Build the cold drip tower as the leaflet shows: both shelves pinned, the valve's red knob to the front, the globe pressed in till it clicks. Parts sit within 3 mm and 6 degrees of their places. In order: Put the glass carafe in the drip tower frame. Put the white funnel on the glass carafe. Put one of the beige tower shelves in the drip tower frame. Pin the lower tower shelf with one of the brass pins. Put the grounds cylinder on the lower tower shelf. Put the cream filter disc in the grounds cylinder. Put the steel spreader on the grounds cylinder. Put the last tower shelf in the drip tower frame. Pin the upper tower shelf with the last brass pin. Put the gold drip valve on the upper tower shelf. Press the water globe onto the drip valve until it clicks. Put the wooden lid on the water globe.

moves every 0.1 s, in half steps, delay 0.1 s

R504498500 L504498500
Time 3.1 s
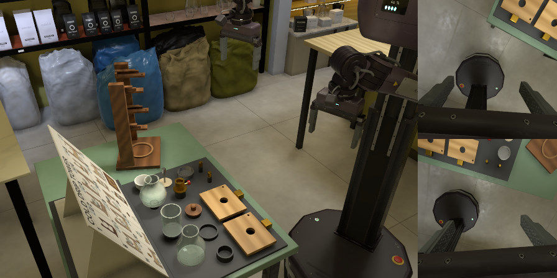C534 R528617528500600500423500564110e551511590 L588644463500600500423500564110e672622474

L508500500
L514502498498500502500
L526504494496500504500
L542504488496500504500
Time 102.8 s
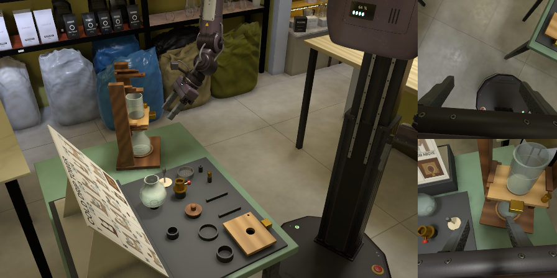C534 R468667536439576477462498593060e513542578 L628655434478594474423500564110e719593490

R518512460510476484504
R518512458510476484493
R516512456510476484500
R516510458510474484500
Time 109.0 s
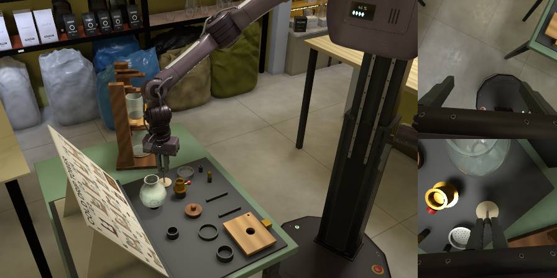C534 R466702501500600500402500520012e516594542 L628655434478594474423500564110e719593490

R504476502
R504470500
R502462500
R504452504
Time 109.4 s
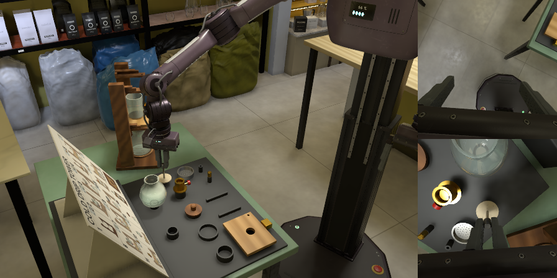C534 R466697501500600500402500520012e516593545 L628655434478594474423500564110e719592490

R506446510
R508440520
R508434528
R512428532
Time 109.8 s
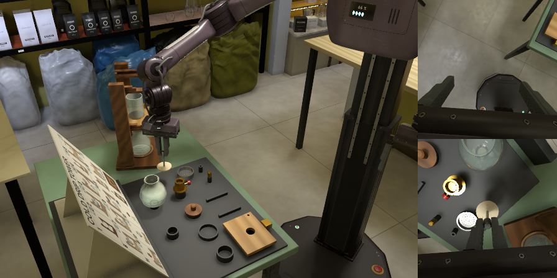C534 R467685504500600500402500520012e514589553 L628655434478594474423500564110e719593490

R516426536
R516424540
R516424542e494438556
R514424542
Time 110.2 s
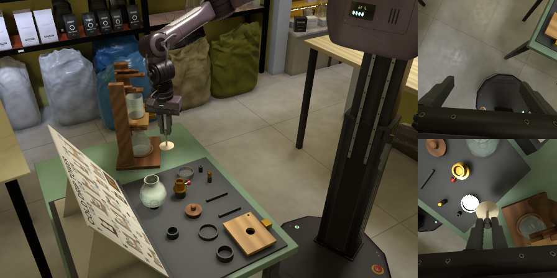C534 R469669512500600500402500520012e514580566 L628655434478594474423500564110e719593490

R510424542
R508426542
R506430544
R502438552498500500500
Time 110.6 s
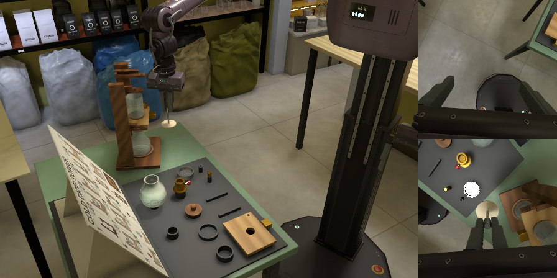C534 R471651523500600500402500520012e514560578 L628655434478594474423500564110e719593490

R500448562
R496458566
R492468566
R488476562
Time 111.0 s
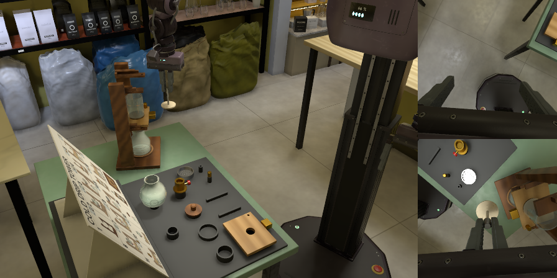C534 R470642535500600500402500520012e516542582 L628655434478594474423500564110e719593490

R484480556
R476484546
R468486534
R460490520
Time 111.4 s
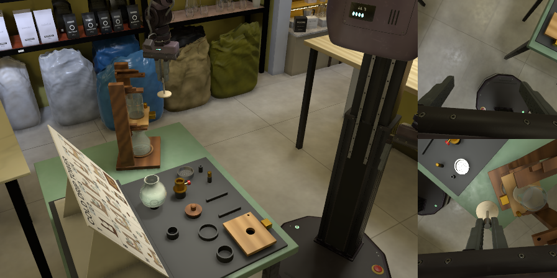C534 R465639546500600499402500520012e519532583 L628655434478594474423500564110e719593490

R454494508502500500500
R452496502
R456496500
R470498502e492586492
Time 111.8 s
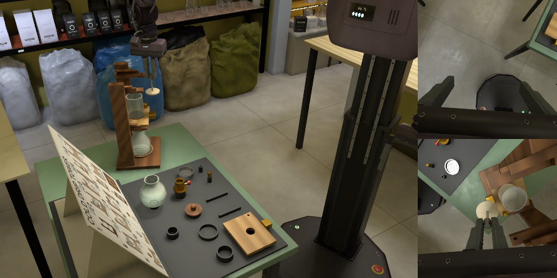C534 R454638548500600500402500520013e516541581 L628655434478594474423500564110e719593490

R486500502
R486496496e492530484
R490500496500500500500e490518482 Le504506490
R484498496e486506480
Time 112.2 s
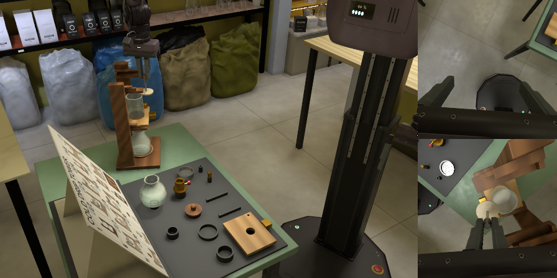C534 R449638548500600500402500520013e514555579 L628655434478594474423500564110e718592491

R480500498e484504476
R476500498e484502474
R476500498
R478496498e484500472
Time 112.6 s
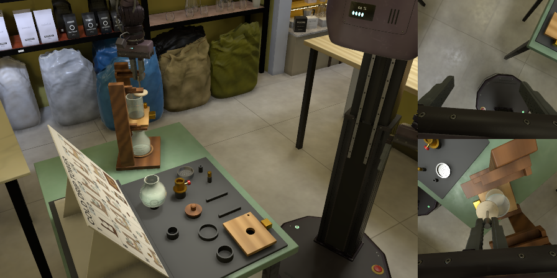C534 R443639547500600500402501520013e510557573 L628655434478594474423500564110e719593490

R482496498
R482494498
R490498500
R494496500e494496486
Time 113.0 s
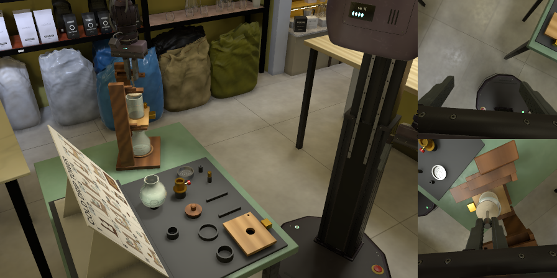C534 R439638547500600500402501520013e508557568 L628655434478594474423500564110e719593490

hold
hold
hold
hold
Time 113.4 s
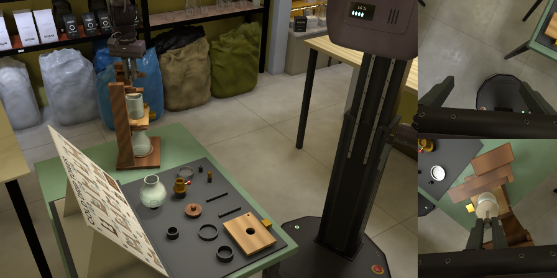C534 R438638547500600500402500520013e507556567 L628655434478594474423500564110e719593490

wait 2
R504498502
R506500502
R506502500
R504502500
R504502500498500500500
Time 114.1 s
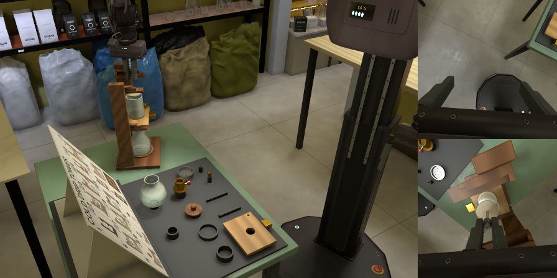C534 R439639547500600500402500520013e507556567 L628655434478594474423500564110e719593490

R504504500
R502504500
R502504500
R504504500
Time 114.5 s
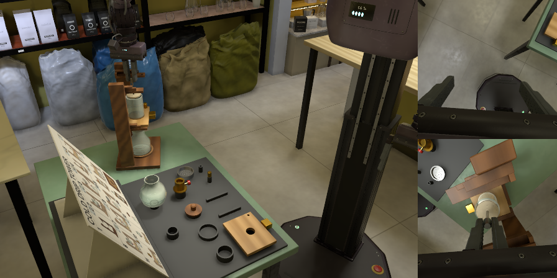C534 R439640547501600499402501520013e507556567 L628655434478594474423500564110e719593490

R504504500
R504502500
R504502500
R504504500
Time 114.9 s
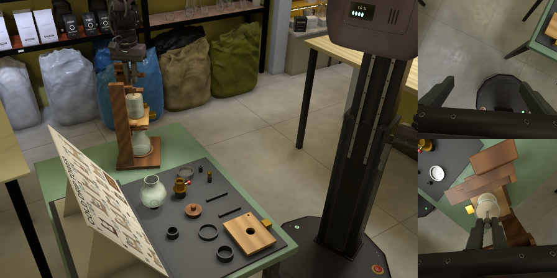C534 R439642547501600499402501520013e507557567 L628655434478594474423500564110e719593490

R504506502
R506508502
R506508500
R506506500
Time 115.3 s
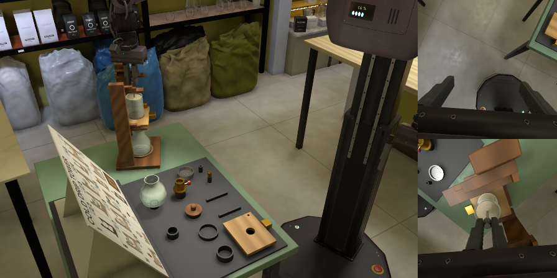C534 R439644547501600499402501520013e507557567 L628655434478594474423500564110e719593490

R504508498
R502510500
R502510500
R502508500
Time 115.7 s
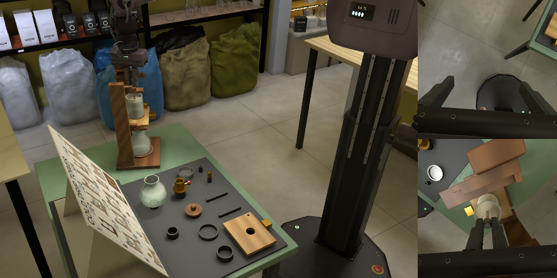C534 R439646547501600499402501520013e507558566 L628655434478594474423500564110e719593490

R504508500
R506510500
R506510500
R504508500
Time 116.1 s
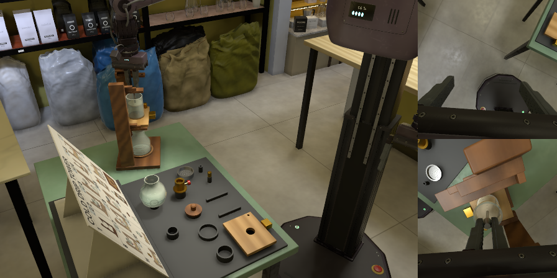C534 R439649547501600499402501520013e507559566 L628655434478594474423500564110e719593490

R502506498
R502506498
R504508500
R504510502
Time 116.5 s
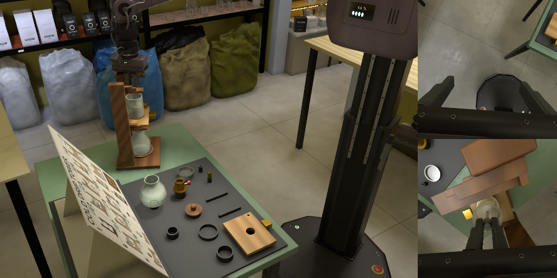C534 R439651546500600499402501520013e507560565 L628655434478594474423500564110e719593490

R504510502
R504510500
R502510498
R502508500
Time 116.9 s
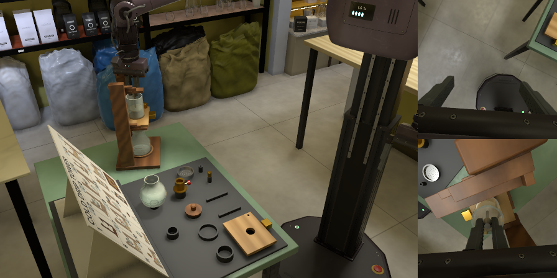C534 R439654547501600499402501520013e507561564 L628655434478594474423500564110e719593490

R504508502
R504508502
R504508502
R504508500
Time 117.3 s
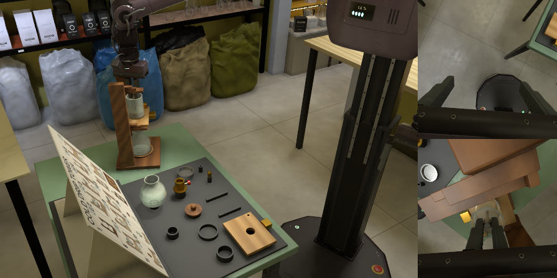C534 R439656547501600499402501520013e507563563 L628655434478594474423500564110e719593490

R504510500
R504508500
R504506500
R504506498
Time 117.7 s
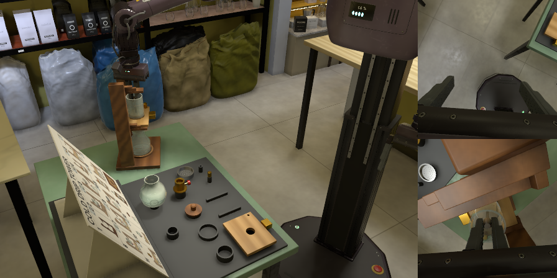C534 R439659547500600499402501520013e506563562 L628655434478594474423500564110e719593490

R504506500
R504498500
hold
hold
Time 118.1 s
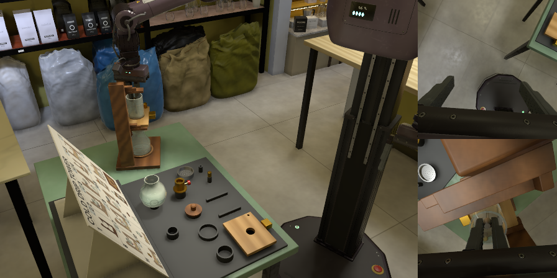C534 R439659547501600499402501520013e506564561 L628655434478594474423500564110e719593490

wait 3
R502496500500500500515
R502498500500500500506
R504498500
hold
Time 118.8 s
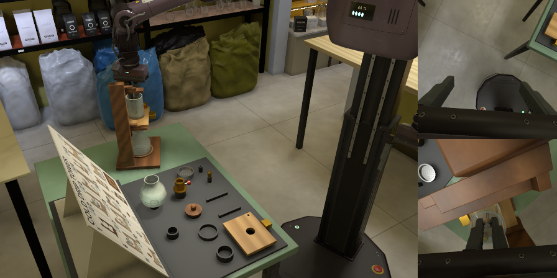C534 R439659547501600499402501520013e506564561 L628655434478594474423500564110e719593490

hold
R504494500
R504490502
R504484500
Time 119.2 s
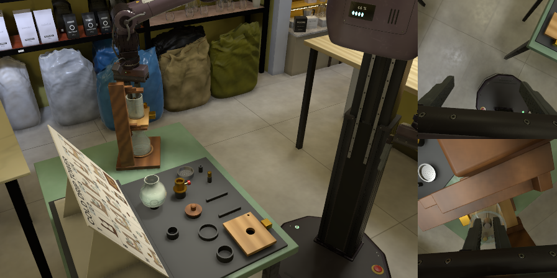C534 R439659547501600499402501520019e506564562 L628655434478594474423500564110e719593490

R504478500
R504472500
R502470502
R502472500
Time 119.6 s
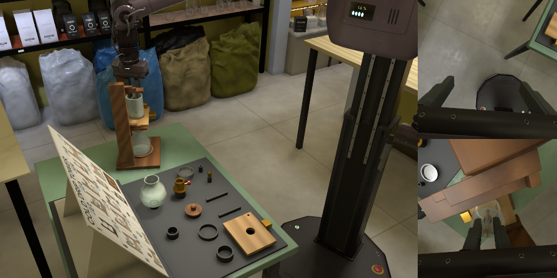C534 R439654547500600499402501520019e507561564 L628655434478594474423500564110e719593490

R504474502
R504478502
R504486500
R504492500
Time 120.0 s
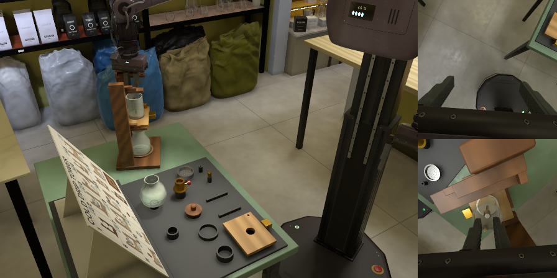C534 R439650547501600499402501520019e507560565 L628655434478594474423500564110e719593490

hold
hold
hold
R510498500
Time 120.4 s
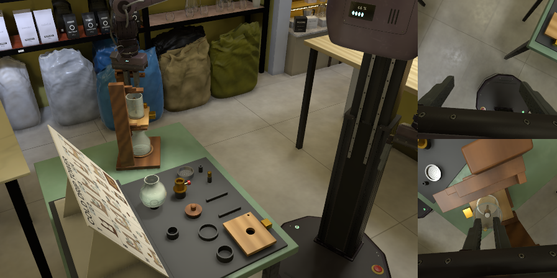C534 R439649547501600499402501520019e507560565 L628655434478594474423500564110e719593490

R516498502
R526496504
R536496502500500502540
R548496504500500500540
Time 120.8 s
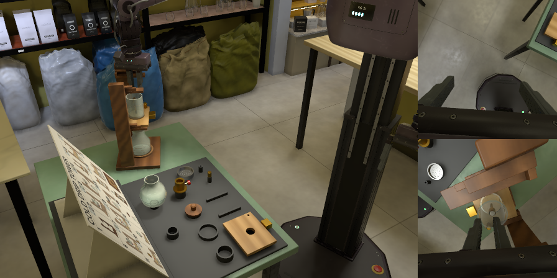C534 R443649547500600499402500520019e508558569 L628655434478594474423500564110e719593490

R558496504500500500540
R566496502500500500540
R570498500500500500540
R568504494500500500530
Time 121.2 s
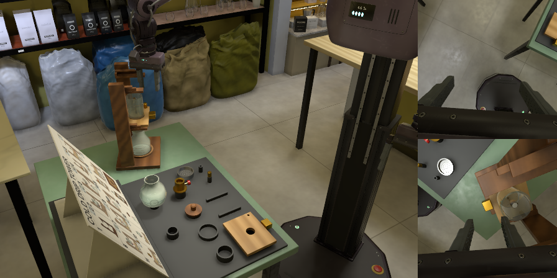C534 R457649548500600500402500520059e516550582 L628655434478594474423500564110e719593490

R564514486
R558524476
R554532468
R546538456
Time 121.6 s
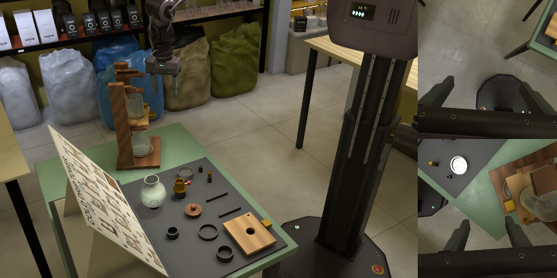C534 R469654543500600500402500520068e518547585 L628655434478594474423500564110e719593490

R540546444
R534554442
R530558444
R526558446
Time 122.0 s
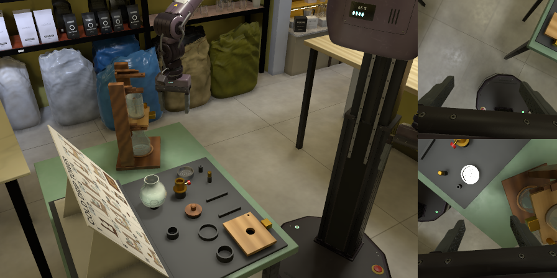C534 R477666531500600500402500520075e514554579 L628655434478594474423500564110e719593490

R524558450
R520560454
R518564458
R516564462
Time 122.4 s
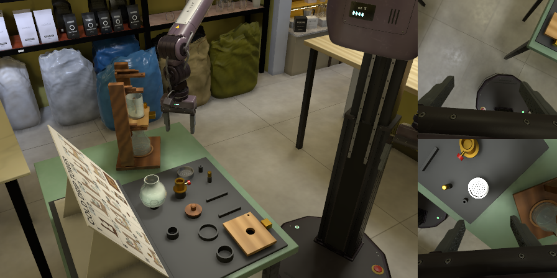C534 R480678521500600500402500520075e511562573 L628655434478594474423500564110e719593490

R516564464e490542456
R512562468
R506558472
R506552480
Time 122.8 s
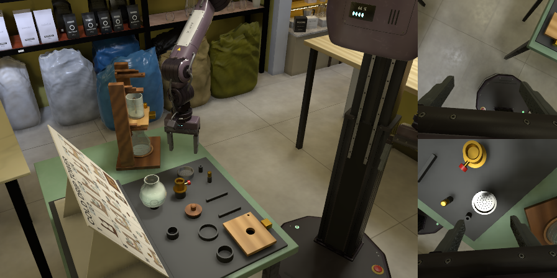C534 R483693514500600500402500520075e509572564 L628655434478594474423500564110e719593490

R506544486
R506532492
R504522498
R502514502
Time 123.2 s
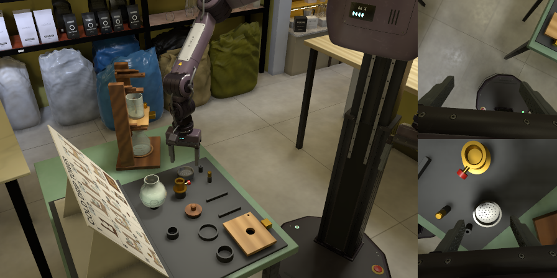C534 R484702511500600500402500520075e510579558 L628655434478594474423500564110e719593490

R502508502
hold
R504498500
hold
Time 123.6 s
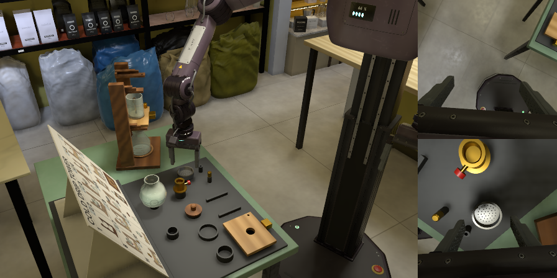C534 R484704511500600500402500520075e510580557 L628655434478594474423500564110e719593490

hold
R502500502
R502506502
R502512500
R502516498
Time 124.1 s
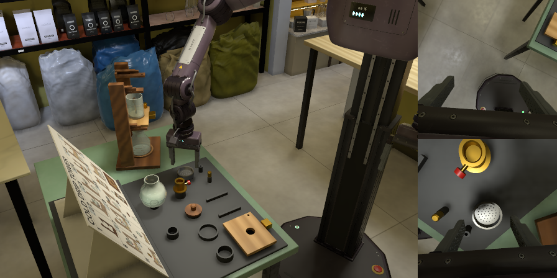C534 R484704512500600500402500520075e511581556 L628655434478594474423500564110e719593490

R504520500
R506522500
R504520500
R504520498
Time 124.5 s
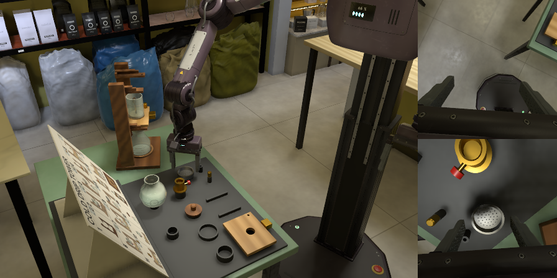C534 R484709511500600500402500520075e511584554 L628655434478594474423500564110e719593490

R502516500
R502512500
R502506500
R502504502
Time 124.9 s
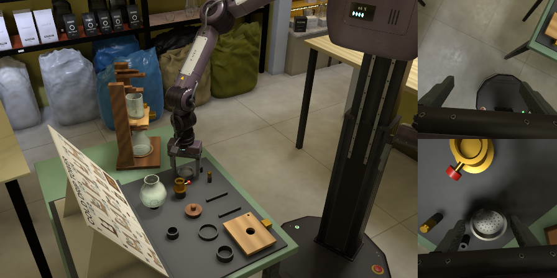C534 R484713511500600500402500520075e512586551 L628655434478594474423500564110e719593490

hold
hold
R502496498502500500493
hold
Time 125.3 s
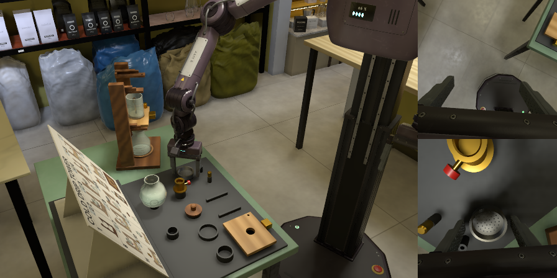C534 R484714511500600500402500520075e513587551 L628655434478594474423500564110e719593490

R502498500
R502498502500500500504
hold
R502498500
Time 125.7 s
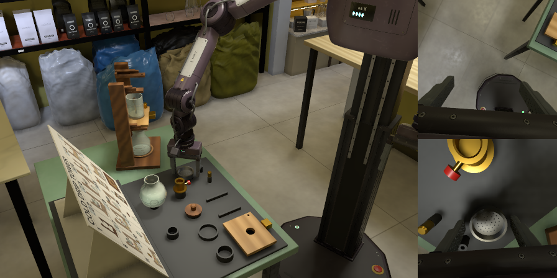C534 R484714511500600501402500520075e513587551 L628655434478594474423500564110e719593490

hold
R502498500500500502504
R502498500500500502504
hold
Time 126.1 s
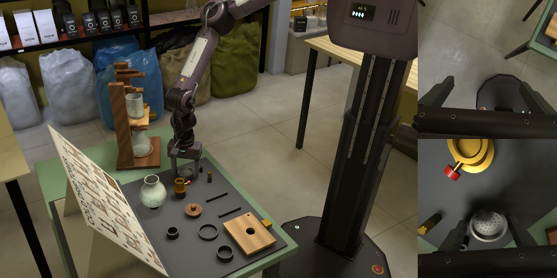C534 R484714511500600501402500520069e513587551 L628655434478594474423500564110e719593490

hold
hold
R502498500500500500493
hold
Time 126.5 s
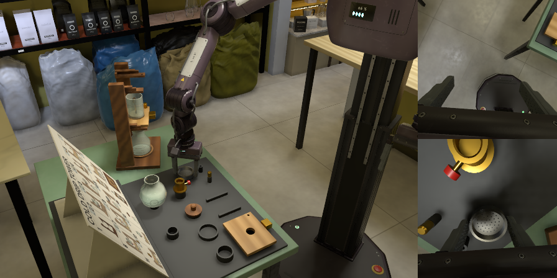C534 R484714511500600501402500520063e513587551 L628655434478594474423500564110e719593490

R502498500500500500493
hold
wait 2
R502494502
R502490502
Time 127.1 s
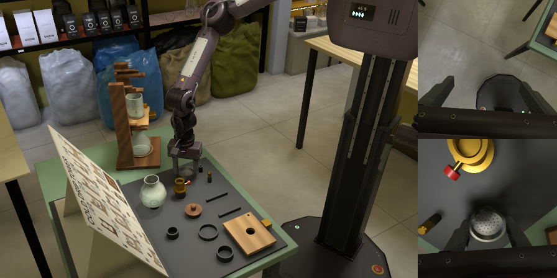C534 R484714511500600501402500520058e513587551 L628655434478594474423500564110e719593490

R502484502
R502478502
R500470502
R502464500
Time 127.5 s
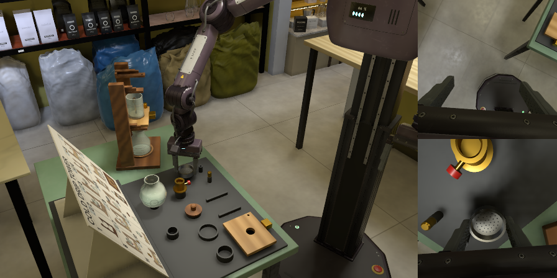C534 R484711512500600501402500520058e512585553 L628655434478594474423500564110e719593490

R502456502
R502452506
R500446510
R500442514
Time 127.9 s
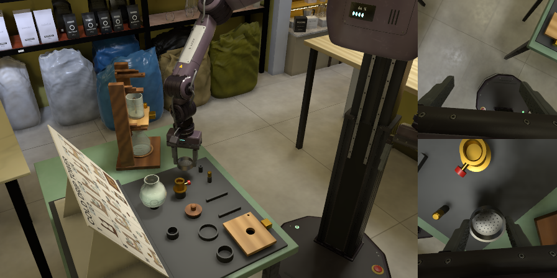C534 R484702512500600501402500520058e510579558 L628655434478594474423500564110e719593490

R500436520
R500432526
R498428530
R496424534
